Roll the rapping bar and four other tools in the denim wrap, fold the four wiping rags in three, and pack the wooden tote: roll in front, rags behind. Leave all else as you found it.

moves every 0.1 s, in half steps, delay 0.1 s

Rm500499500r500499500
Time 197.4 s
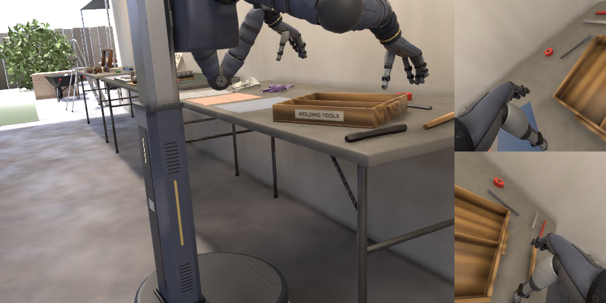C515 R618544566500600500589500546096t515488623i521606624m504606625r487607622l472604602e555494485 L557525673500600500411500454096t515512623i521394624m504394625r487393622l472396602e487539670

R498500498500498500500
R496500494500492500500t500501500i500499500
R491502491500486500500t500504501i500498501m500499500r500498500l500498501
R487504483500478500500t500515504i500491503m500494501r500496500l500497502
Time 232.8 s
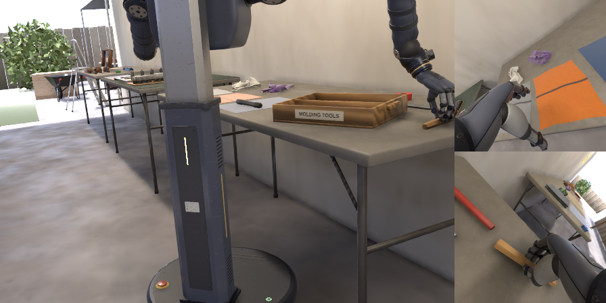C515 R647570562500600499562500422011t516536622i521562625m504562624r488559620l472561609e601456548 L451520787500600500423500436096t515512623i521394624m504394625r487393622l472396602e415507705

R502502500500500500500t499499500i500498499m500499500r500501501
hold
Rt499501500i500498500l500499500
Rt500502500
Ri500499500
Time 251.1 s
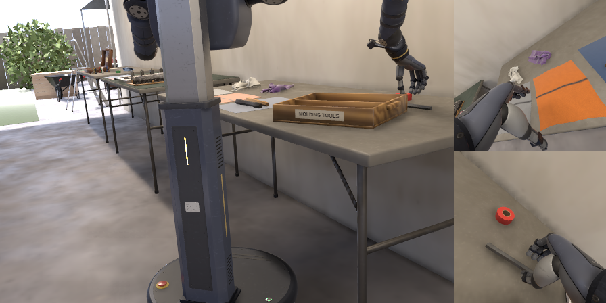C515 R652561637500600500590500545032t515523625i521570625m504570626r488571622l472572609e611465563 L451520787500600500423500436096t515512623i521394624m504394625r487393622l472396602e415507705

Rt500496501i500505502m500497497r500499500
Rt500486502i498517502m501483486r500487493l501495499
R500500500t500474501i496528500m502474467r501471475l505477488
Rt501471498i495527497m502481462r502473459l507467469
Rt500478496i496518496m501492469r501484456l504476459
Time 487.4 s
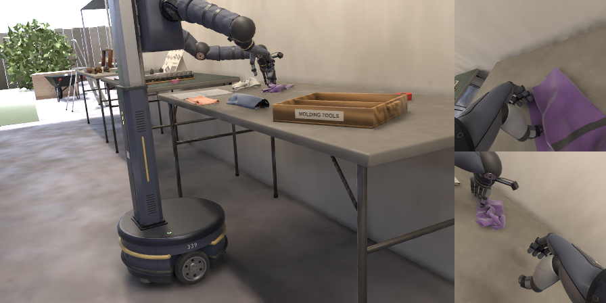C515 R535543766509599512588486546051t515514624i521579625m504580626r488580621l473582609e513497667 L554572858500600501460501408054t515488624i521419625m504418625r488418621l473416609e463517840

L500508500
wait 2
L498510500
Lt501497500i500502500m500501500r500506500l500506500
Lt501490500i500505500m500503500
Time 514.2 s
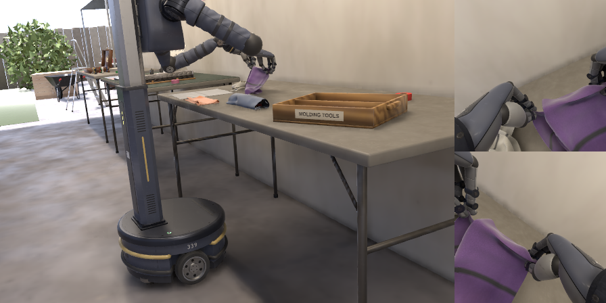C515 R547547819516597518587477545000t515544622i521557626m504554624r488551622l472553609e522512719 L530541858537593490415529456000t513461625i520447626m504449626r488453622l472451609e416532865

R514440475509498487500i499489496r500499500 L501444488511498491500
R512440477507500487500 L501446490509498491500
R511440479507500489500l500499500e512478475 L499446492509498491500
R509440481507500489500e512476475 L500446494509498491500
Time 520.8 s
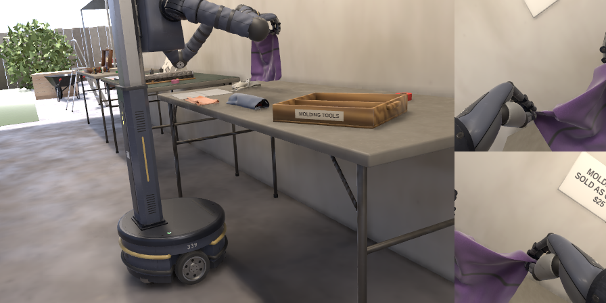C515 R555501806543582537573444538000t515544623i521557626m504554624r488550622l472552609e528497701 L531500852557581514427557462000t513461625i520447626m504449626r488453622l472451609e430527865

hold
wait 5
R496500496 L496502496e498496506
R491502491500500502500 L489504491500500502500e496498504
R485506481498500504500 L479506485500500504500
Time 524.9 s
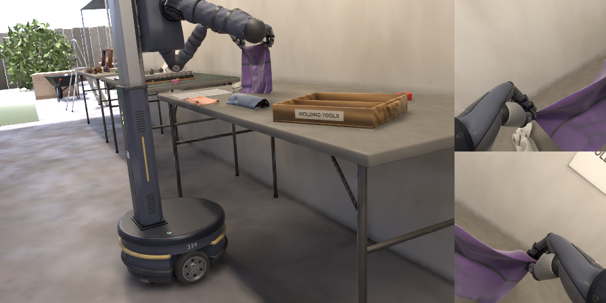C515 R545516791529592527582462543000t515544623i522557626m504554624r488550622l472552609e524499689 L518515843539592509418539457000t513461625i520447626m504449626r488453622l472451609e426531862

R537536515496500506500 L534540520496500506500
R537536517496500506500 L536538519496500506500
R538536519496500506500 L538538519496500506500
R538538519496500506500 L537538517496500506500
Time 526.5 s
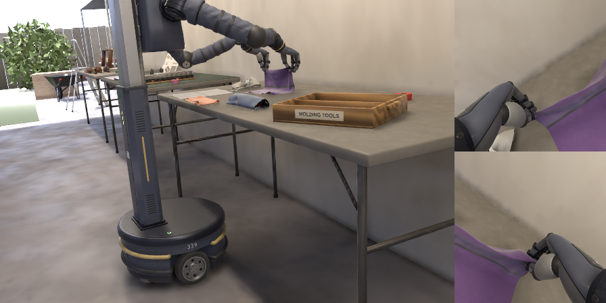C515 R575549807510598514587484546000t515544623i522557626m504554624r488550622l472552609e526504710 L548548859518598501412516455000t513460625i520447626m504448626r488453622l472451609e441527857

R538538519496500506500 L536536519498500506500
R536540519496502504500 L536538519498500506500
R536540519496502504500e500494550 L536538519498500506500
R535538517496500504500 L536540519498500506500
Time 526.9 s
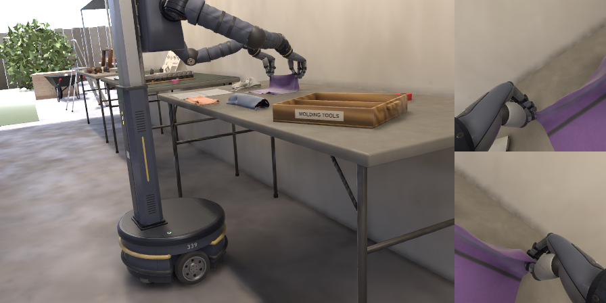C515 R583557811506599512588490546000t515544623i522557626m504554624r488550622l472552609e526505720 L556557863513599498412511454000t513460625i520447626m504448626r488453622l472451609e448523855

R533534518496500504500 L535538517498500506500
R529536516496500506500 L533538516498500506500
R525532514494500504500 L527532514498498506500
R519530511494500504500 L521528511498498506500
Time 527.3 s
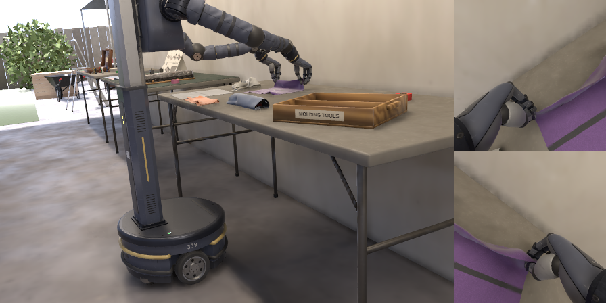C515 R590565814501600509588495546000t515544623i522557626m504554624r488550622l472552609e525503732 L563565867508600497411505454000t513460625i520447626m504448626r488453622l472451609e457517851

R511522507496500502500 L512520505500500504500
R506512504 L506512504
R502504502 L502506502
L500500500500500500500
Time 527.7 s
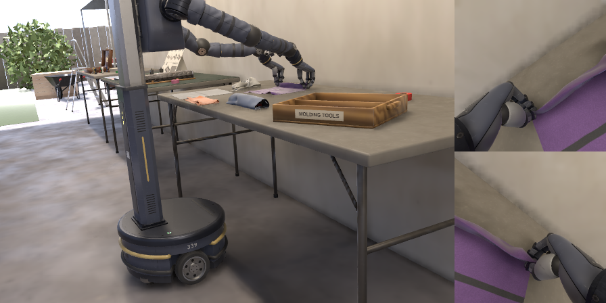C515 R593570816499600506588498547000t515544623i522557626m504554624r488550622l472552609e523503741 L566570868504600496411502454000t513460625i520447626m504448626r488453622l472451609e463512848

hold
L500500500
hold
hold
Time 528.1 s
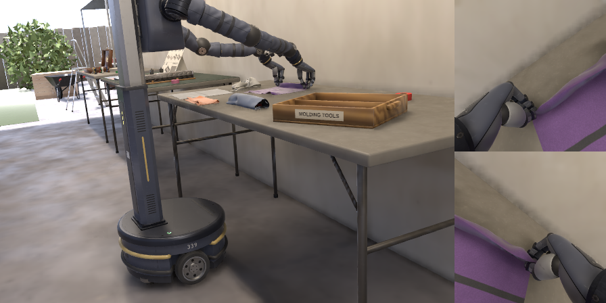C515 R593570816499600506589498547000t515544623i522557626m504554624r488550622l472552609e523503741 L566570868504600496411502454000t513460625i520447626m504448626r488453622l472451609e464511848

hold
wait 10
R502500500 L502498500t504480492i500513495
R504498502500500498500t501504498i499494498m500500499r500503500l500503500 L502498502502500498500t504486495i500509497m500504497r500497500l500497500
R506498504502500494500t500495501i499500499m500504501r500508500l498508500 L506498502504500494500t503500499i501498499m500496499r500490500l499491500
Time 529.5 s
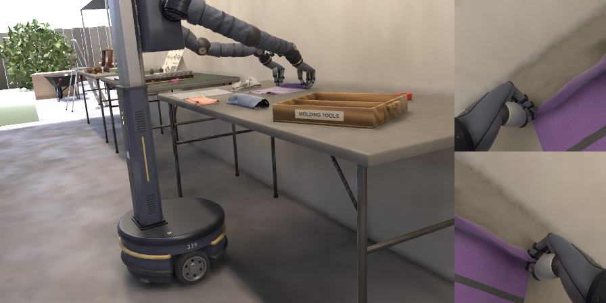C515 R593571816499600506589498546000t515544623i522557626m504554624r488550622l472552609e523503741 L567570868504600496411502454000t513460625i521447626m504447626r488453622l472451609e464511848

R506498504503500492500t500490502i500502500m500505501r500510500l500508500 L506500504503500492500t502501500m500498499r500493500l500494500
R508498501505500492500t500484502i500509500m500511501r500512500l500509500 L508498503505500492500t502510500i500489499m500490499r500486501l500490500
R510498503505500492500t500491501i500505500m500504500r500505500 L508496505505500492500t501505500i500495499m500497499r500496500l501496500
R512498505505500490500t500489500i500510500m500510500r500509500l501509500 L510496505505500490500t501511500i500489500m500491500r500490500l500491500
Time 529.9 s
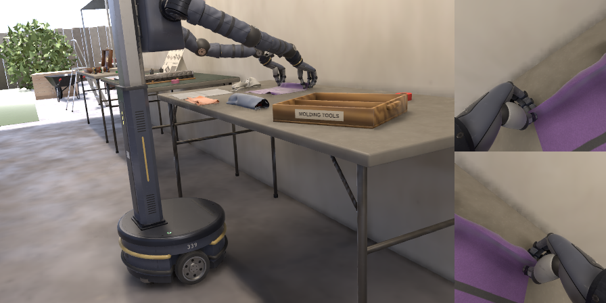C515 R595570817505600508588492546015t515532624i521562626m504562625r488562621l472562609e523503741 L568570869510600500412509454009t515465625i521441625m504441625r488441622l472441609e463512848

R515498507505500490500t500498500i500502500m500502500r500503500l500505500 L513498507505500490500t500503500i500498500m500498500r500497499l500495500
R517498511505500490500t500493500i500508500m500508500r500509500l500509500 L517500509505500490500t500510500i500491500m500490500r500491500l500489500
R521498513505500488500t500497500i500503500m500503500r500503500l500505500 L523498510505500488500t500503500i500498500m500497500r500497500l500495500
R525498514507500487500t500494500i500506500m500506500r500507500l500507500 L525498512507500487500t500509500i500491500m500491500r500491500l500490500
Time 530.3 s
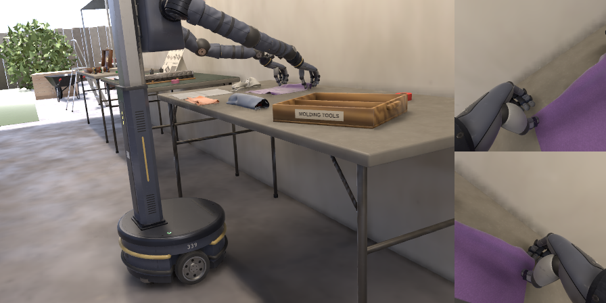C515 R599570819512598512587483546028t515525624i521569625m504569625r488569622l472570609e522504742 L572569871517598503413517455025t515473625i521433625m504433625r488433622l472432610e463512847

R527496512507502487500t500497500i500502500m500502500r500502500l500503500 L525496514507500487500t500502500i500498500m500498500r500497500l500497500
R523486514505502490500t500494500i500506500m500506500r500506500l500506500 L521486513505500490500t500508500i500492500m500492500r500492500l500492500
R515476513503500492500t500497500i500503500m500503500r500503500l500503500 L515474507503500492500t500502500i500498500m500498500r500498500l500498500
R500464504t500493500i500507500m500507500r500507500l500507500 L502464498t500508500i500492500m500492500r500492500l500492500
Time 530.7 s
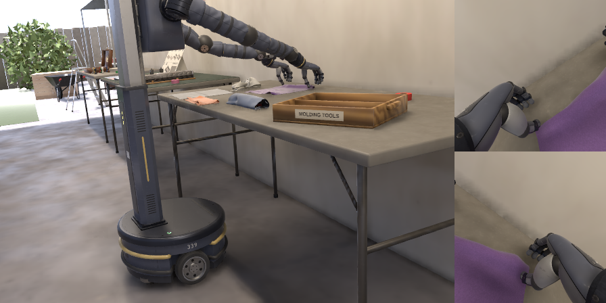C515 R605568822520597516586474544039t515520624i521574626m504574625r488575622l472577609e520502749 L577567874525596507414526456038t515479625i521427625m504427625r487426622l472424610e467508845

R484458495500500502500t500497500i500503500m500503500r500503500l500503500 L487458489498498502500t500503500i500498500m500498500r500498500l500498499
R463456483497500510500t500494500i500506500m500506500r500505500l500505500 L468456476495500508500t500507500i500493500m500493500r500493500l500493499e462530531
R446458476495500516500t500497500i500502500m500503500e528494422 L456460469491500513500t500503500i500498500m500498500r500498500l500498500e460528533
R442462474493500517500t501495500i500504500m500504500r500504500l500504500 L450464468491500517500t500505500i500495500m500495500r500495500l500495500
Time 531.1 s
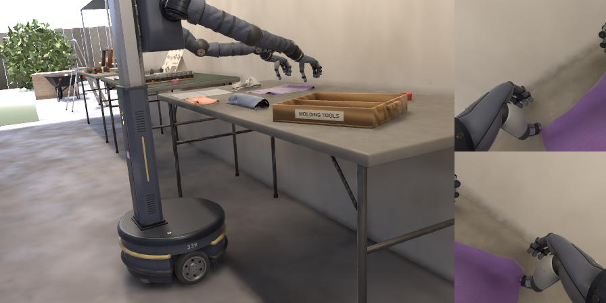C515 R600559820517597515587478545050t514514624i521580626m504580625r488580622l472582610e524502739 L573559870523597506414523455049t515485625i521421625m504421625r487420622l472418609e462513849

R446468478491498517500r500503500 L452468469491502517500
R459478485493498515500m500502500 L464476477491502513500t500503500i500497500r500497500l500497500
R473486490497500510500t500499500i500501500 L477486484
R486494495498500506500 L489494493496500504500
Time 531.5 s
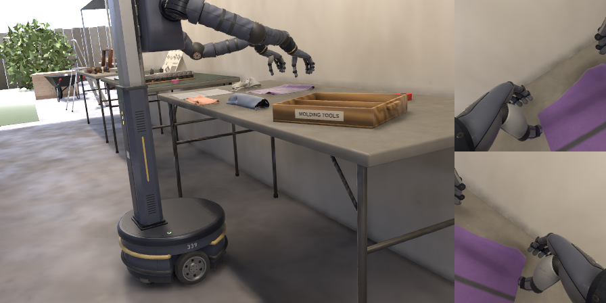C515 R589553816508599511588488546057t515511624i521582626m504583625r488583622l472585609e528500728 L564553864514599500412512454057t515489625i521417625m504417625r487417622l472414609e456517854

hold
L500500500
hold
L498500500
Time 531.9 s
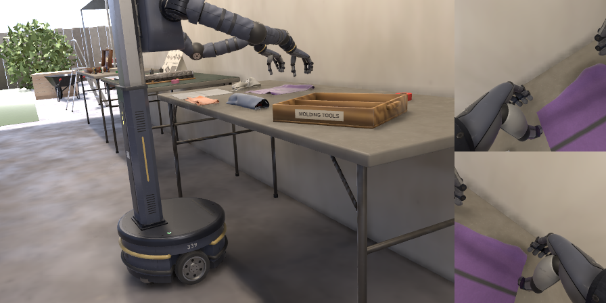C515 R588553815506599510588490546057t515511624i521583626m504583625r488583622l472585609e528500727 L563552864512599498412510454057t515489625i521417625m504417625r487417622l472414609e455517854

R492502497 L492502495
R483508491498498502500 L483506485500498502500
R467518482496496502500 L468514472500496504500
R452522475496494504500 L455520461498494506500
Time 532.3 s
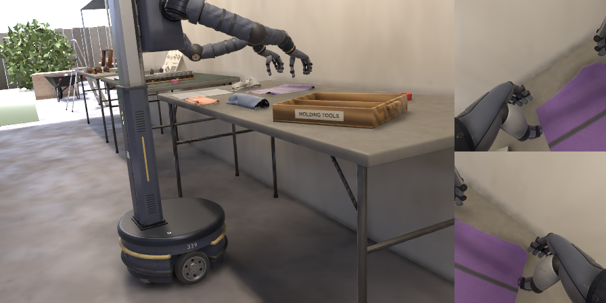C515 R586554814505599510588491547057t515511624i521583626m504583625r488584622l472585609e528501725 L561553862512599499412510453057t515489625i521417625m504417625r487417622l472414609e454518854

R444526470496492504500 L445526456498494506500
R446528468496492506500e497510456 L443526456498494506500
R452532471496494506500 L445530460499494508500
R460534477496496504500 L451532463498496506500
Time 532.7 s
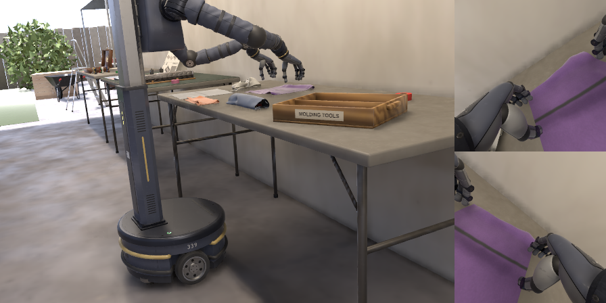C515 R574560808501600507586495551057t515511624i521583626m504583625r488584622l472585609e527504716 L549559853508600498414506449057t515489625i521417625m504417625r487417622l472414609e446526852

R467538482496498504500 L462538473498498506500
R475536486 L471540482
R483532491498500502500 L481536489498500502500
R492528495 L487532493
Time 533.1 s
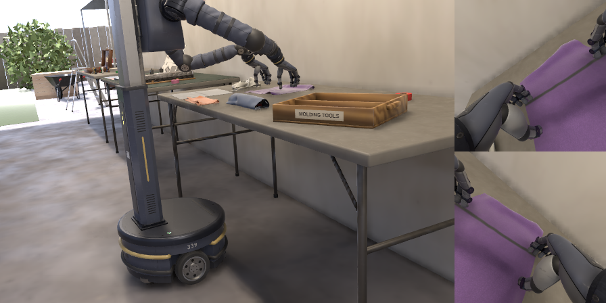C515 R568567804499600505585498553057t515511624i521583626m504583625r488584622l472585609e525507712 L541566847504600497415502448057t515489625i521417625m504417625r487417622l472414609e440531850

R496518500 L494522498
R498512500 L498514500
L500506500
R500502500
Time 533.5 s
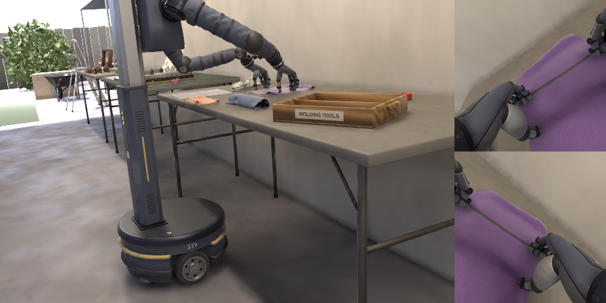C515 R567571804498600505585499552057t515511624i521583626m504583625r488584622l472585609e524509712 L540571847504600497415502448057t515489625i521417625m504417625r487417622l472414609e438533849

hold
L500500500
hold
R500502500 L500502500
R500506500 L500506500
R500508500 L500508500
R498508500 L500508498
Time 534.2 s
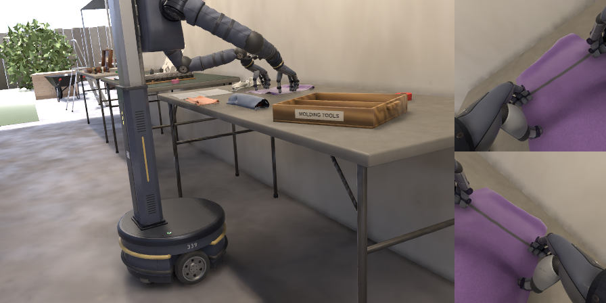C515 R567572804499600505585499552057t515511624i521583626m504583625r488584622l472585609e523510712 L540571847504600497415502448057t515489625i521417625m504417625r487417622l472414609e438533849

L500508500
R500510500
L500510500
Rm500501500 Lt501501499
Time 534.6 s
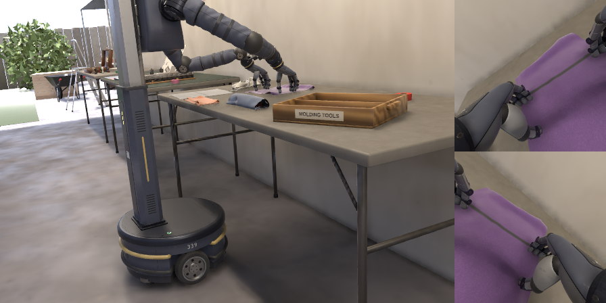C515 R567572804499600505585499553057t515510624i521583626m504583625r488584622l472585609e523510712 L540572847504600497415502448057t514489625i521417625m504417625r487417622l472414609e438533849

hold
Rr500497500l501497500 Lt501500500r500503500l501504500
Rt501507500i500497500m500498500r500494500l501494500 L500508500t501492500i500504500m500502500r500506500l501507500
Rt501514499i500493500m500496500 Lt502485500i500507500m500504500
Rt501519498i499491499m500495500 Lt502481498i499509499m501505499
Rt501517498i500491499m500494500r500497500l500497500 L500510502t501483498i499509499m501506500r500504500l500503500
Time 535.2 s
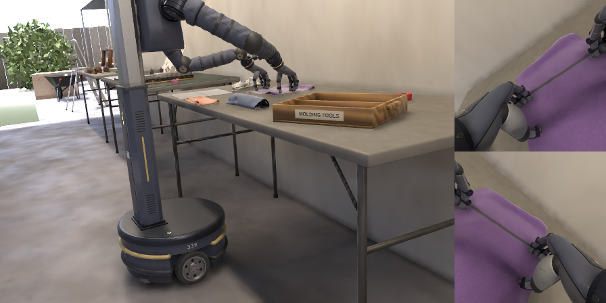C515 R567572804498600505585499553051t515514624i521580626m504582625r488579622l473580610e523510712 L540572847504600497415502448050t515485624i521420625m504419625r487422622l473420609e438533849

Rt501513498i500492499m500493500r500494500l500495500 Lt501487498i500508499m500507500r500506500l500505500
R500508498500500500500t501509498i500492499m500492500r500493500l500493500 Lt500491498i500507499m500507500r500507500l500506500
R498508498t500507498i500493499m500493500r500493500l500493500 L498508498t500493499i500506500m500507500r500506500l500507500
R498510498t500506499i500494499m500494500r500494500l500494500 Lt500494499i500506499m500506500r500506500l500506500
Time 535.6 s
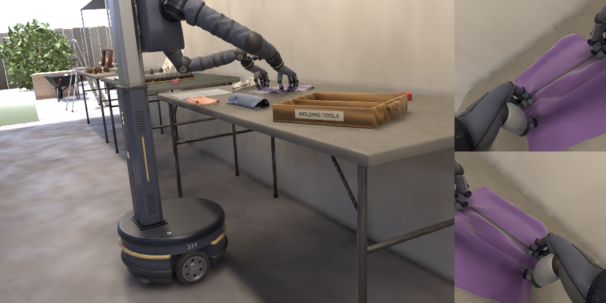C515 R567572804499600505585498553023t516533622i521569624m504574624r488573622l473575609e523510712 L540572847505600497415503448023t516467622i521431624m504426624r487428622l473425609e438533849

R500510498500500500500t500505499i500495499m500495500r500495500l500495500 Li500505499m500505500r500505500l500505500
Rt500504499i500496499m500496500r500496500l500496500 L500510500500500500500t500496499i500505499m500505500r500505500l500505500
Rt500504500i500496500m500497501r500496500l500497500 Lt500496499i500504500m500504500r500504500
Rt500503500i500497500m500497501l500497500 Li500503500r500503500l500503500
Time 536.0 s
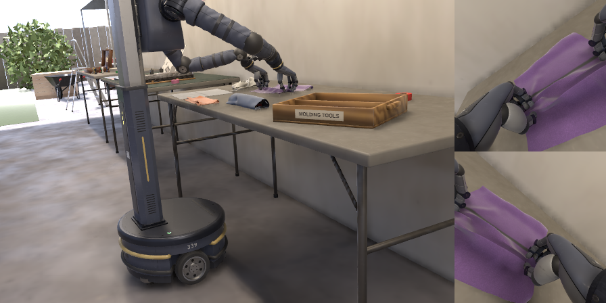C515 R567572804500600506585497553010t516539620i521563623m504566623r488566622l473568610e523510712 L541572847505600497415503448010t516461621i521438623m504434623r487434622l473432609e437533849

R498510498t500503500i500497500r500497500l500497500 Lt500497500i500503500m500503501r500503500l500503500
Rt500504499i500496500m500497500r500497500l500496500 L498510500t500497500i500503500m500503501r500503500l500503500
Rt500504499r500497500 Ll500503500
R500512498t500504499i500496500m500498501r500497500l500497500 Lt500496499i500503500m500503501r500503500l500503500
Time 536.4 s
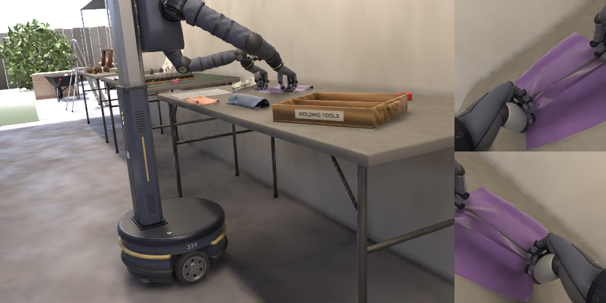C515 R567572804500600506585497553004t516542621i521560623m504563623r488562622l473564610e523510712 L541572847506600498415504448003t516458621i521441623m504438623r487439622l473436609e437533849

R500512498500500500500t500505499i500496499m500498501r500497500 Li500504499m500503500l500503500
Rm500498500l500498500 Lt500495498m500503500r500502500
Rt500506498i499495499m500498500r500498500l500498500 L498512500500500500500i500504499m500503500r500502500l500502500
Rt500507498m500497500r500498500 Lt500494498
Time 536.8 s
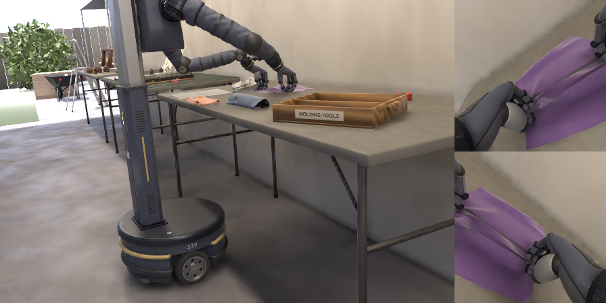C515 R567572804501600507585496553002t516542621i521558624m504560623r488559622l472561610e523511712 L541572847506600498415504448002t516458621i521442624m504440623r487441622l473440609e437533849

Li500504499
R500512496i500494498l500499500 L498510500i500505499r500501500l500501500
Rt501508497m500497500r500498500l500498500 Lm500503500
L498512500t500493498r500501500
Li500505498r500501500l500501500
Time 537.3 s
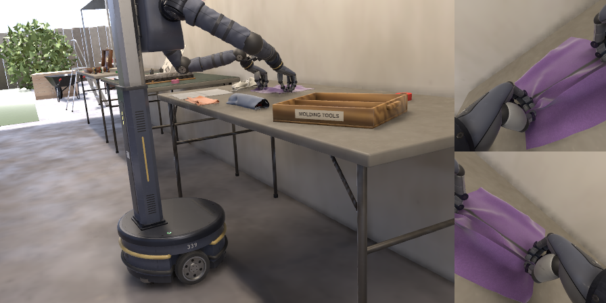C515 R567572804501600507585496553002t516542622i521558624m504559624r488556622l472558610e523511712 L541572847507600498415505448001t516458621i521442624m504441624r487443622l473442609e437534849

Ri500493498 Lm500503500
Li499506498r500501500l500501500
hold
Rt500509497 L498512500t500493497
R500508498m500497500l500499500 L498508500
R500504496500502502500r500499500 L498504500
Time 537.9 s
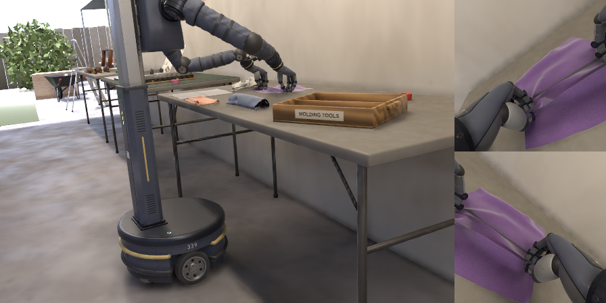C515 R567572804501600507585496553002t516542622i521558625m504559624r488556622l472557610e523511712 L541572847507600498415505448000t516457621i520442624m504442624r487445622l473443609e437534849

R498494494 L498494502
R496484494t501509497i499492498m500496499r500499500 L498482502498500500500t501492497i500507498m500503499r500501500l500501500
R498468496502500500500l500499500 L500466502498500498500
R498456496504500498500t501510496r500499500 L498456500500498496500
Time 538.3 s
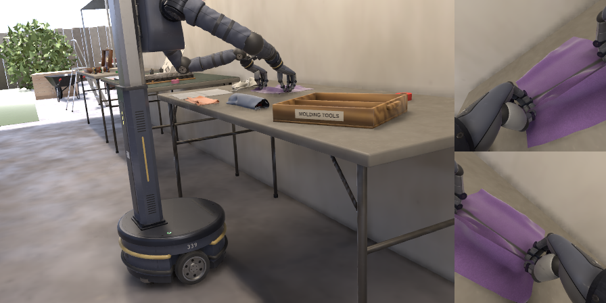C515 R567570804500600507585496552000t516542622i521558625m504558625r488555622l472557609e523510711 L540571847506600497415504448000t516457621i520442624m504443624r487445622l473443609e437534849

R498446494504500496500i500492497m500496499r500498500l500498500 L496446500502498494500m500502500
R498438496504500494500t501511496 L494440498504500494500
R498434496504500494500i500491497 L494436498504500496500i500507498r500501500l500501500
R494436498504500494500e511476485 L494434496504500496500t500491497m500502499
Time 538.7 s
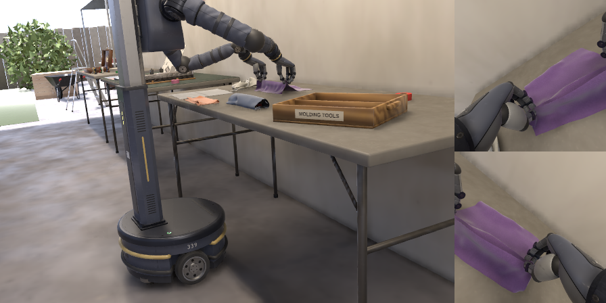C515 R566559803503599510585492552000t516542622i521557625m504557625r488553622l472555610e524507707 L540560847510599498415508447000t516457621i520443625m504444624r488446622l473444609e437533851

R494438494504500494500 L492434497504500494500i500508497
R491438493504500494500m501495498 L490438495504500494500
R489442491504500494500 L489442493504500494500r500501500l500501500
R487446493504500494500 L487444491504500494500e505490514
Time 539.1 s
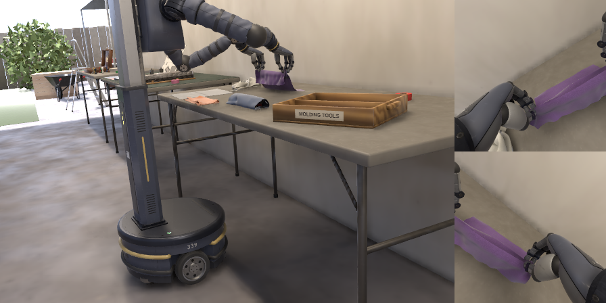C515 R565546802508599512585487551000t516542623i521557625m504557625r488552622l472554609e526503703 L538546846514599501416513448000t517456622i521442625m504444624r488447622l473445609e438531852

R487448493504500494500 L485446491506500494500e503490514
R485448493504500494500 L485448493506500494500
R485450493504500494500 L485448493504502494500
R487456493504500494500 L487452493504502494500
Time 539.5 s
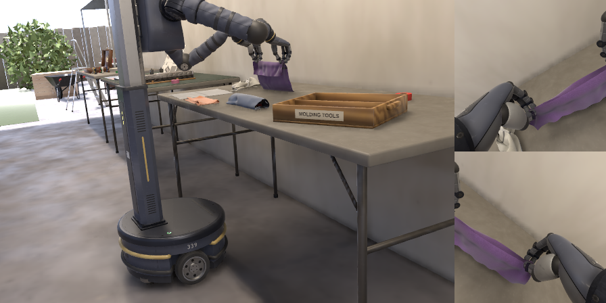C515 R562534801513598515584481551000t516542623i521557625m505557625r488552622l472554609e527500700 L536534845519598505417519448000t517456622i521442625m504444624r488447622l473445609e439530855

R492466495 L491464493
R494478496502500498500 L494478494502500498500
R498490498 L498490498
hold
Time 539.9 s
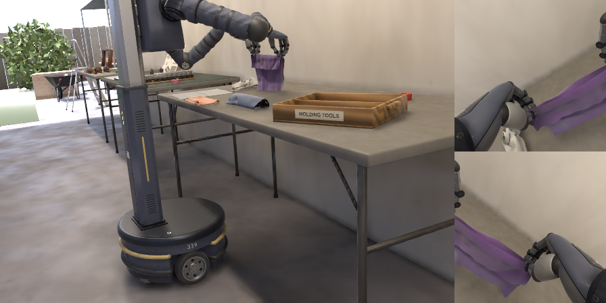C515 R560527799516597517583477551000t516542623i521557625m505557625r488552622l472554609e527498698 L534526843523597506417523449000t517456622i521442625m504444624r488447622l473445609e440528855

R500500500
hold
hold
hold
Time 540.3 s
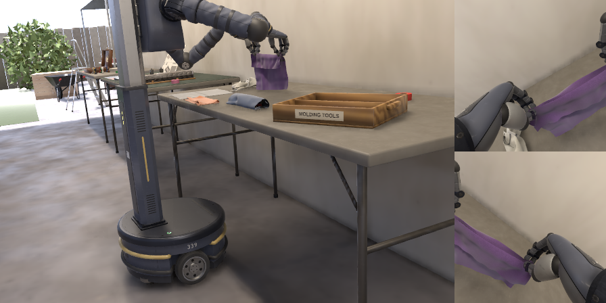C515 R560526799516597518583477550000t516542623i521557625m505557625r488552622l472554609e527498698 L534526843523597506417523449000t517456622i521442625m504444624r488447622l473445609e440528855

hold
hold
hold
hold
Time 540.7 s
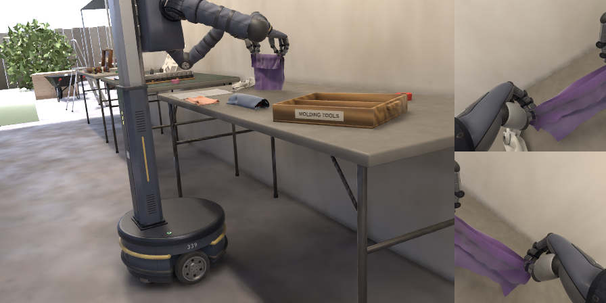C515 R560526799516597518583477550000t516542623i521557625m505557625r488552622l472554609e527498698 L534526843523597506417523449000t517456622i521442625m504444624r488447622l473445609e440528855

hold
hold
hold
hold
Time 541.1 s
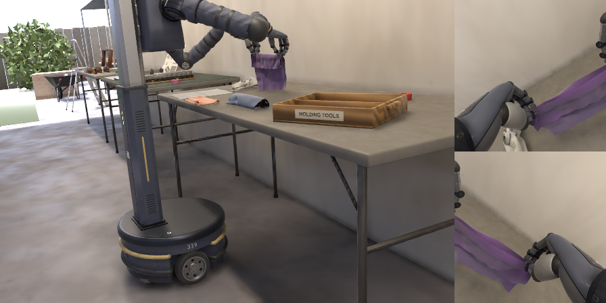C515 R560526799516597518583477550000t516542623i521557625m505557625r488552622l472554609e527498698 L534526843523597506417523449000t517456622i521442625m504444624r488447622l473445609e440528855

hold
hold
hold
hold
